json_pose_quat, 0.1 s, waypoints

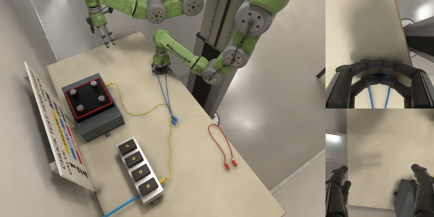R 377 -416 186, 0 0 -100, 0 100 0, 126, tips 18 -74 147, 18 74 147, -18 74 147, -18 -74 147. L 189 -153 -2, 0 -1 -100, -84 54 0, 0, tips 18 8 130, 18 -4 131, -18 -5 131, -18 6 131. Base. Camera 700 440 895, -34 -38 -86, -76 65 1
{"right": {"position": [0.377, -0.416, 0.186], "rotation": [0.000, 0.000, -1.000, -0.001], "gripper": 0.126, "thumb": [0.018, -0.074, 0.147], "index": [0.018, 0.074, 0.147], "middle": [-0.018, 0.074, 0.147], "ring": [-0.018, -0.074, 0.147]}, "left": {"position": [0.189, -0.153, -0.002], "rotation": [0.003, 0.479, -0.878, 0.002], "gripper": 0.000, "thumb": [0.018, 0.008, 0.130], "index": [0.018, -0.004, 0.131], "middle": [-0.018, -0.005, 0.131], "ring": [-0.018, 0.006, 0.131]}, "base": [0.000, 0.000, 0.000]}

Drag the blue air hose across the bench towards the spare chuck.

{"right": {"rotation": [0.000, 0.000, -1.000, 0.000]}, "left": {"position": [0.191, -0.161, -0.001], "rotation": [0.004, 0.487, -0.874, 0.002], "thumb": [0.018, 0.004, 0.128], "index": [0.018, 0.001, 0.127], "middle": [-0.018, 0.002, 0.128], "ring": [-0.018, -0.001, 0.128]}}
